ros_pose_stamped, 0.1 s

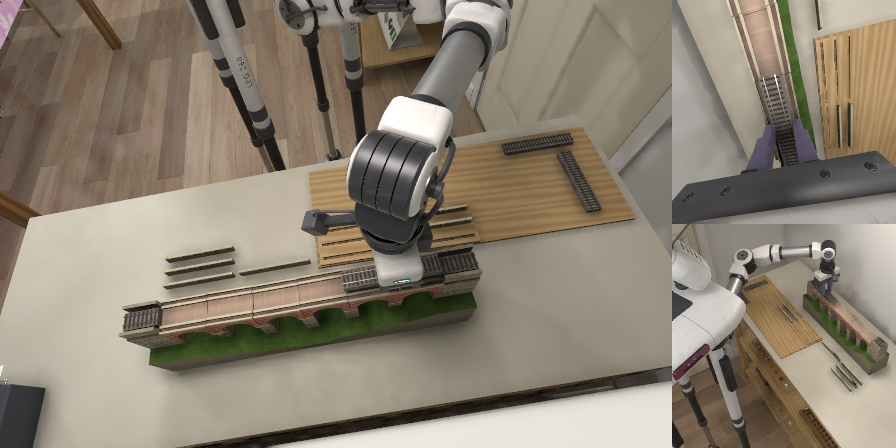R 778 -185 176, 1 0 -100, -92 40 -1, 25. Base. Camera 932 -302 670, -46 16 -87, 52 85 -12
pose: {position: {x: 0.7778, y: -0.1851, z: 0.1764}, orientation: {x: -0.547, y: 0.837, z: -0.002, w: 0.003}}
gripper: {position: 0.0251}
base: {forward: 0.0000, left: 0.0000, turn_left: 0.000}

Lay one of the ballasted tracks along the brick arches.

pose: {position: {x: 0.7790, y: -0.1831, z: 0.1712}, orientation: {x: -0.547, y: 0.837, z: -0.002, w: 0.003}}
gripper: {position: 0.0208}
